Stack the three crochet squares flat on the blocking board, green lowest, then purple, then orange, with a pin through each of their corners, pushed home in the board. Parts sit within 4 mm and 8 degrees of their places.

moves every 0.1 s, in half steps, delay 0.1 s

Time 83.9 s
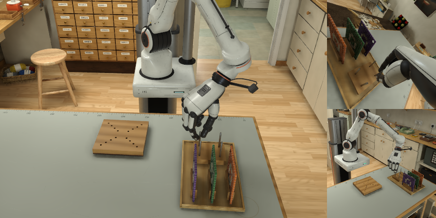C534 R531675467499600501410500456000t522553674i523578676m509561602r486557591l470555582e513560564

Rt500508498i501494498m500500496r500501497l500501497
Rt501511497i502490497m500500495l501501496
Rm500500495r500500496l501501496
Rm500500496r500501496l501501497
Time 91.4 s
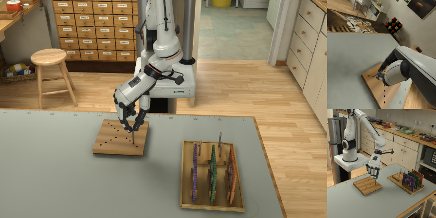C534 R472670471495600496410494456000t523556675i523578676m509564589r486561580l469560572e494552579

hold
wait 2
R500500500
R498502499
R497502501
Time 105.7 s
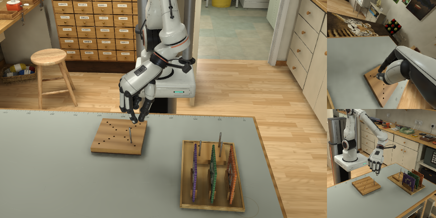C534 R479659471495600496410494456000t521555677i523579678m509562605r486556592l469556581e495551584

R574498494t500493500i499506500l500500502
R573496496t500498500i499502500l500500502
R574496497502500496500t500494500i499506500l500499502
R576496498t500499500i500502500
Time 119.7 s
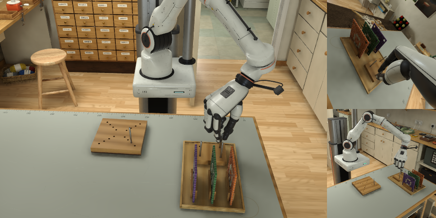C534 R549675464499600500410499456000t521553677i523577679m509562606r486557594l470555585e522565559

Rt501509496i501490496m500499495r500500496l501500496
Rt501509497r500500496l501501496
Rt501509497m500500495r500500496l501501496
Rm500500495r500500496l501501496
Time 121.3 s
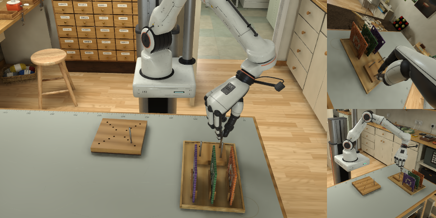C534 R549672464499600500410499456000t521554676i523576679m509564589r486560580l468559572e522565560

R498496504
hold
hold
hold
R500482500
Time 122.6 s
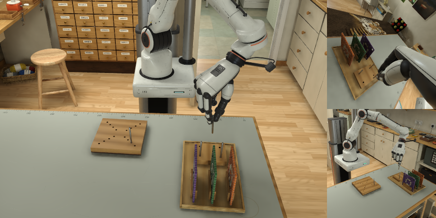C534 R538655466499600500410500455000t521554676i523576679m509564589r486560580l468559572e513558568

R424480514
R423478513
R421478512
R418482513
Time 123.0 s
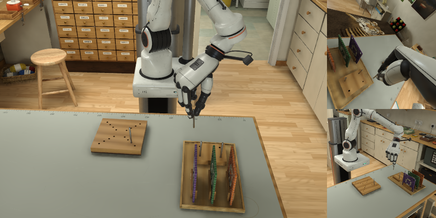C534 R522651468500600500411500455000t521554676i523576679m509564589r486560580l468559572e505554575

R421488512
R421492512
R420496509
R421498507
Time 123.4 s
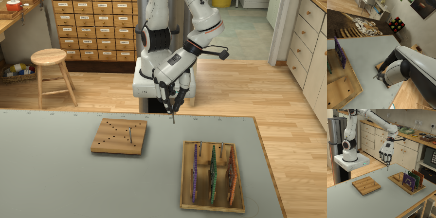C534 R504649470500600501411500455000t521554676i523576679m509564589r486560580l468559572e499551582

R421498507
R421496507
R422496510
R423494508
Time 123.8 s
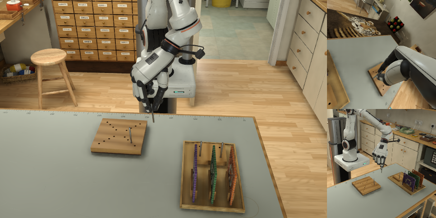C534 R487649472500600501411500455000t521554676i523576679m509564589r486560580l468559572e495550586

R424496507
R424498507
R425504509
R425510508
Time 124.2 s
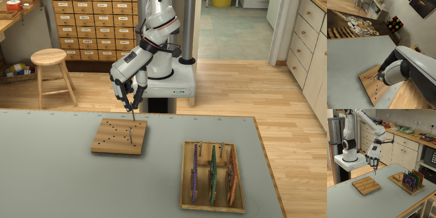C534 R470648473500600501411500455000t521554676i523576679m509564589r486560580l468559572e493550589

R428514507
R435526506
R443540505
R448552504
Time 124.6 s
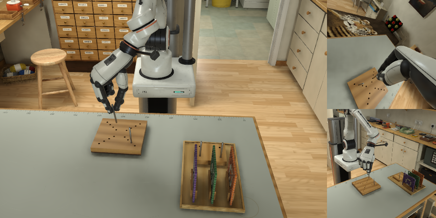C534 R455652474500600501411500455000t521554676i523576679m509564589r486560580l468559572e491550589

R456552501
R475548500
R493540501
R503524499
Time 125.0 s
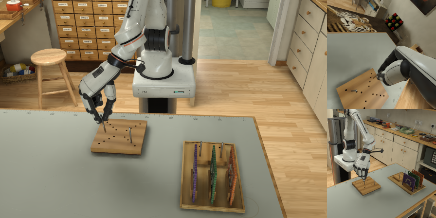C534 R445663474500600501411500455000t521554676i523576679m509564589r486560580l468559572e489551583

hold
hold
hold
hold
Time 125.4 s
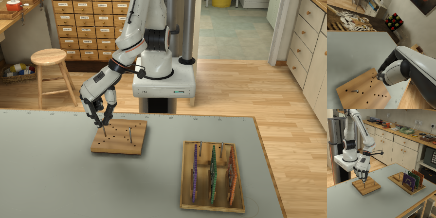C534 R446666474499600500410499456000t521554676i523576679m509564589r486560580l468559572e489551582

hold
Rt503509498r500501499
R502500501
hold
hold
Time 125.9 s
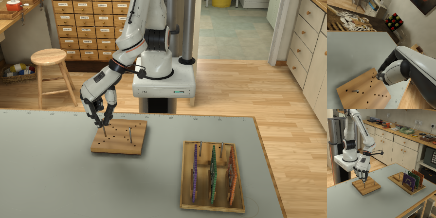C534 R446666474499600500410499456000t522554677i523576679m509564589r486561579l468559572e489551582

hold
R500502504496500503500
R499504506493500505500
R499504506492500507500
R500504504493500508500
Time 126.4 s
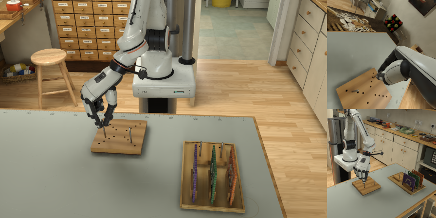C534 R446667474497600498410497456000t522554677i523576679m509564589r486561579l468559572e489551583

R500504504494500506500
R501504503494500503500
R501504503495500504500
R501502503495500504500
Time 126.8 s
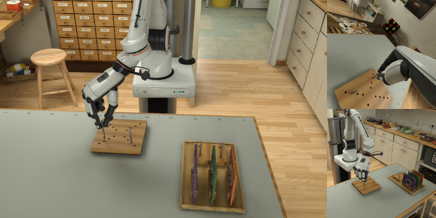C534 R445668474493600493411491456000t522554677i523576679m509564589r486561579l468559572e490551584

hold
R501500503
hold
hold
R499498502
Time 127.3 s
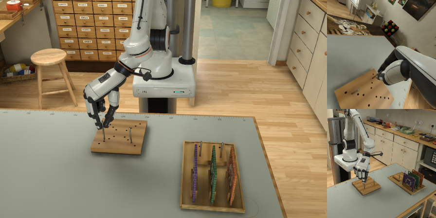C534 R446669475491599491411488456000t522554677i523576679m509564589r486561579l468559572e490551584

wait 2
R499500502
R498502499
R498504499
R499502502
hold
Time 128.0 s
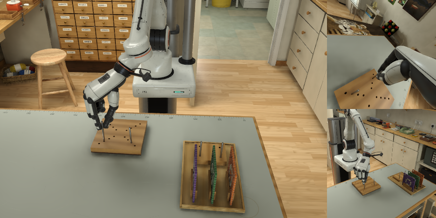C534 R445669474491599491411488456000t522554677i523576679m509564589r486561579l468559572e490551584

hold
hold
R500502500
hold
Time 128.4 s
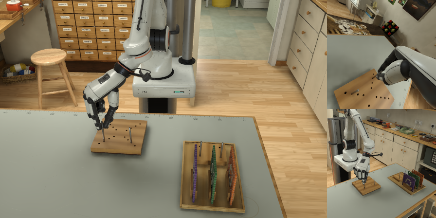C534 R445669475491599491411488456000t522554677i523576679m509564589r486561579l468559572e490551584

R501502503
R501502503
R501502503
R502502501
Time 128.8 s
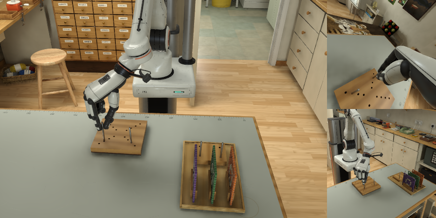C534 R445670475491599491411488456000t522554677i523576679m509564589r486561579l468559572e490551583

R500502500t501508497i502490496
R499502502
R499502502
hold
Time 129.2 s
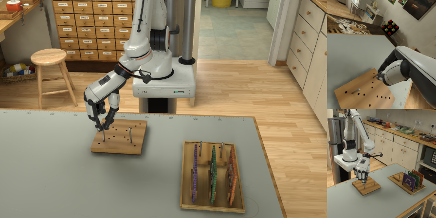C534 R446671475491599491411488456000t521553676i524575678m509564589r486561579l468559572e490551583

hold
hold
R499502502
R499504502
R499508502
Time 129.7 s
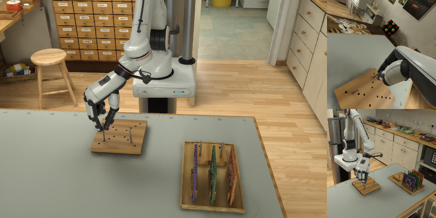C534 R445671475491599491411488456000t521553676i524575678m509564589r486561579l468559572e490551583

R499510502
R499510502
R500508500
R500506500
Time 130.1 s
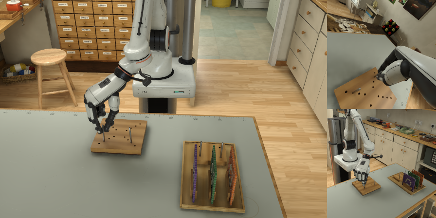C534 R445674475491599491411488456000t521553676i524575678m509564589r486561579l468559572e490551581

R502506501
R501506503
hold
R499502502
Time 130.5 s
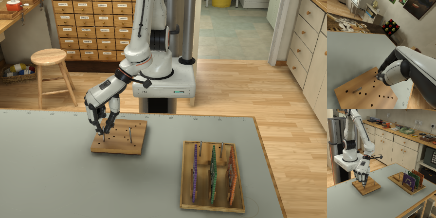C534 R446675475491599491411488456000t521554676i524575678m509564589r486561579l468559572e490552580

R499504502
hold
R501504503
hold
hold
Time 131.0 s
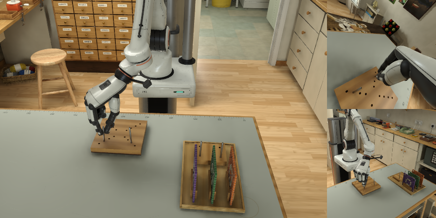C534 R446675475491599491411488456000t521554676i524575678m509564589r486561579l468559572e489552580

R499500502
Rt502506499i501494498
R499500502t500502499i500498499
Rt500499500i500501500
Ri500501500
Rt500499500i500502500
Rt500498500i499502500
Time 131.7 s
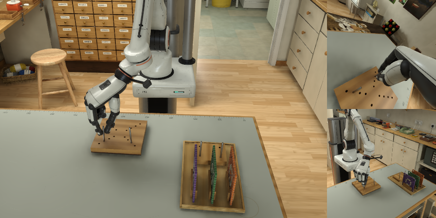C534 R445675475491599491411488456000t521552676i524577678m509564589r486561579l468559572e489552580

Rt500494500i499508500m500499502r500499502l500499502
Rt500492500i498511500m500500503r500496505l500500504
Rt500495500i499509500m500498509r500497509l501497507
Rm500499506r500500506l501499504
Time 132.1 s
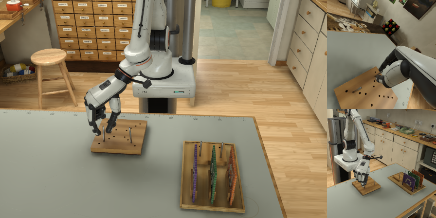C534 R445675475491599491411488456008t521545676i522586678m509563592r486558584l468559575e489552580

Rm500499509r500500504l501498506
Rm500500508r500499504l501498504
Rr500499504l501498504
Rr500500503l501500502
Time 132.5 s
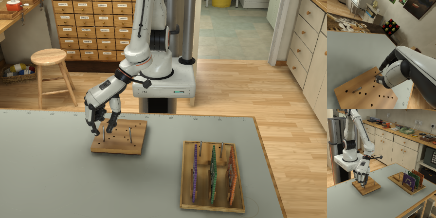C534 R445675475491599491411488456010t521544676i522589678m509562603r486557591l469555583e489552580

Rm500500501r500500502
R501496503
R501482503r500500501l500500501
R502464501
R508448498
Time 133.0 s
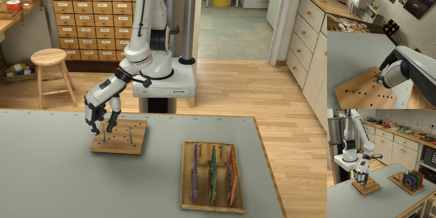C534 R446674475491599491411488456010t521544676i522589678m509562605r486557593l470555584e490551581

R517442493
R530448491503500499500
R543460487504500497500
R559476484505500496500
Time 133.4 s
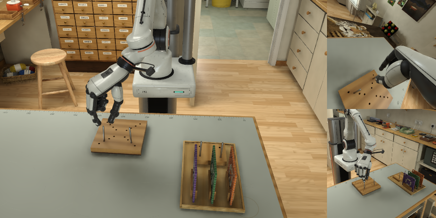C534 R449662474491599491411488456010t521544676i522589678m509562605r486557594l470555585e491550587

R570486483506500494500
R575490484506500494500
R577490483505500496500
R577490483506500494500
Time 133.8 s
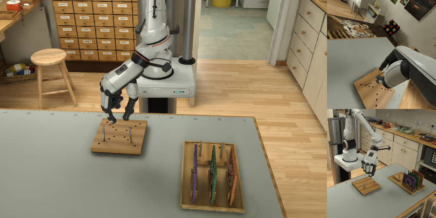C534 R464658470494600494410492456010t521544676i522589678m509562605r486557594l470555585e493550585

R574488481506498494500
R572488480506498494500
R573488483506500494500
R573492483
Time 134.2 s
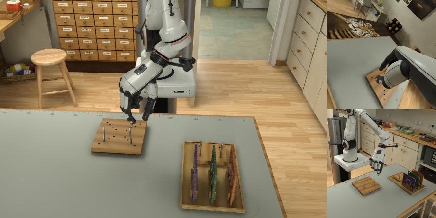C534 R481656466497600498410496456010t521544676i522589678m509562605r486557594l470555585e495551580

R573496483502500496500
R575500484
R577500483
R577500483
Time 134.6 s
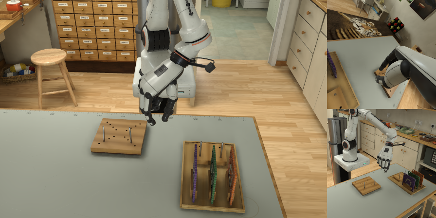C534 R497655463498600500410498456010t521544676i522589678m509562605r486557594l470555585e500553574

R573500483
R571502482
R570504483
R569508482
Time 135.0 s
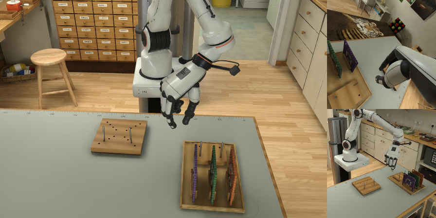C534 R514655459498600500410498456010t521544676i522589678m509562605r486557594l470555585e506556568

R564512482
R551526485
R537540490
R518542496
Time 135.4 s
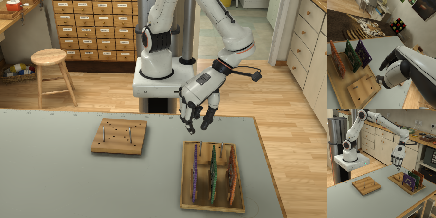C534 R528659455498600500410498456010t521544676i522589678m509562605r486557594l470555585e512561561

R504538500499498497500
R496532503
R495528502
R497524501
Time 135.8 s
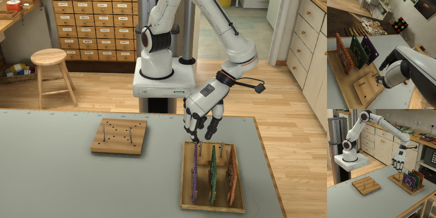C534 R531668454499600501410499456010t521544676i522589678m509562605r486557594l470555585e515563557

R499522502
R501518503
R501514503
R499508502
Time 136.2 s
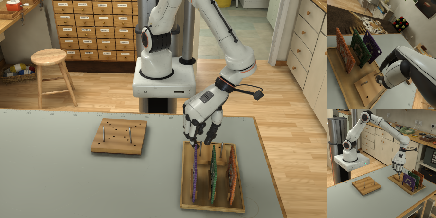C534 R531673454499600500410499456010t521544676i522589678m509562605r486557594l470555585e515564556

R497504501
hold
hold
R498498504
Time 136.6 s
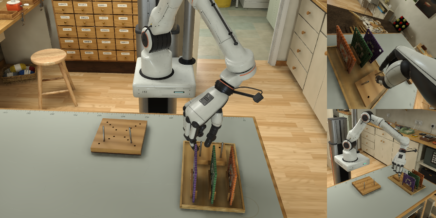C534 R531675454499600500410499456010t521544676i522589678m509562605r486557594l470555585e516565555

hold
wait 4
R496496503
hold
hold
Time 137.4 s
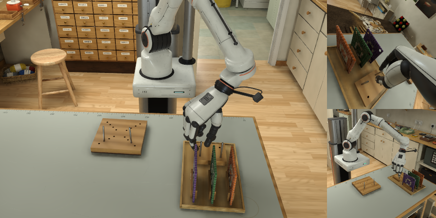C534 R531675454499600500410499456010t521544676i522589678m509562605r486557594l470555585e516565555

hold
R494498503
R489498503
hold
hold
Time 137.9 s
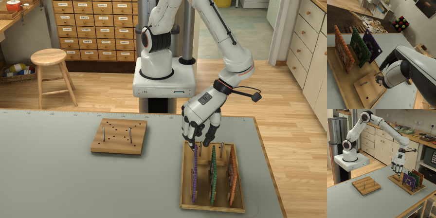C534 R530675454499600500410499456010t521544676i522589678m509562605r486557594l470555585e515564556

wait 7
Rt500505500i500495500
hold
Rt500504500i500495500
Rt500504500i500495500
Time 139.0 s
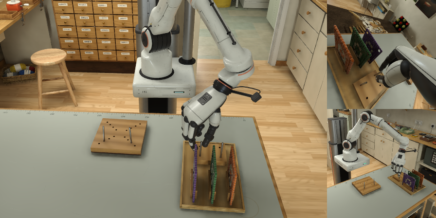C534 R530675454499600500410499456004t521548676i522585678m509562605r486557594l470555585e515564556

Rt500504500i501495500
Rt500504500i501494500
Rt500504500i501495500
Rt500504500i500494500
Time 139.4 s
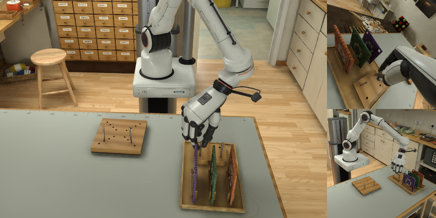C534 R530675454499600500410499456000t521553676i523579678m509562605r486557594l470555585e515564556

Rt500501499i500497499
Rt500504498i501494497m500500498r500500498l500500498
Rt501509497i502492496m500499495r500500496l501500496
Ri501494497r500500496l501501496
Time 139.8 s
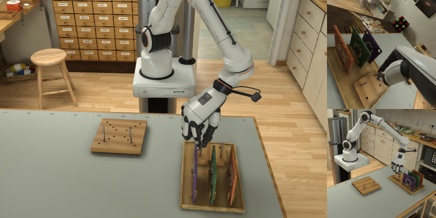C534 R530675454499600500410499456000t521552677i523575679m509562604r486557593l470555584e515564556

Rt501510498i501493498m500500495r500500496l501501496
Rt501504499m500500495r500500496l501501496
Rt501500500i501498499m500500496r500501496
Ri500499500m500501496r500501496l500501497
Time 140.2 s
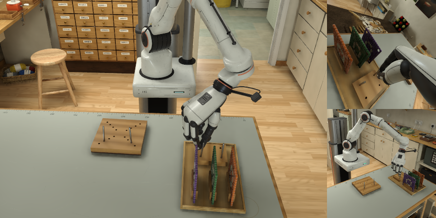C534 R530675454499600500410499456000t521559675i524572677m509561597r486557587l470556579e515564556

Rm500502498r500502498
Rm500501500
Rm500500502r499501501l500500501
Rt500499500i500500499
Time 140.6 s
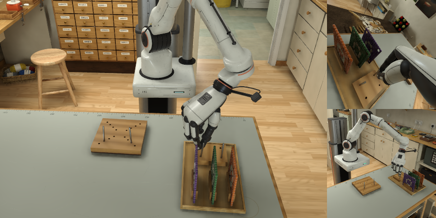C534 R530675454499600500410499456000t521558675i524572678m509563594r486559584l470557576e515564556

Rt500495501i499506500m500499505r500499503l501498503
Rt500491501i498512501m500500503r500499507l501498506
Rt500490501i498513501m500500503r500499507l500499506
Rm500500503r500500505
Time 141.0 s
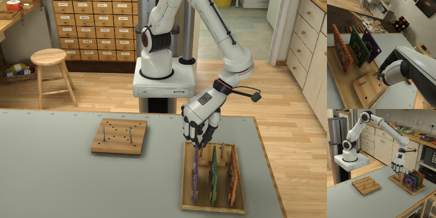C534 R530675454499600500410499456000t521553676i523578678m509562599r486557588l470556580e515564556

Rl500500502
Rm499500503r500500501
Rm499500503
R500498500m500500503
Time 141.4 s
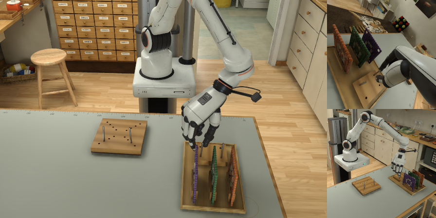C534 R530675454499600500410499456006t521546677i522586678m509562603r486557593l470555584e515564556

R502498496m500500502
R503498495
R504498493
R504498493
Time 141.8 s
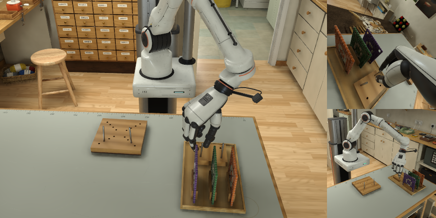C534 R530675453499600500410499456007t521546677i522587678m509562605r486557594l470555584e515565555

hold
hold
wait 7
Rt500505500i501495500
hold
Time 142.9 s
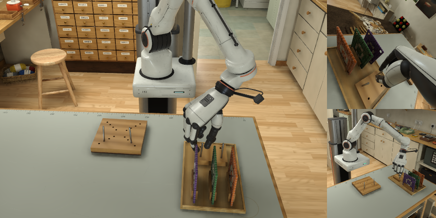C534 R531675452499600500410499456007t521546677i522587678m509562605r486557594l470555584e516566554

Rt500505500i500495500
Rt500505500i500495500
Rt500504500i500495500
Rt500505500i501494500
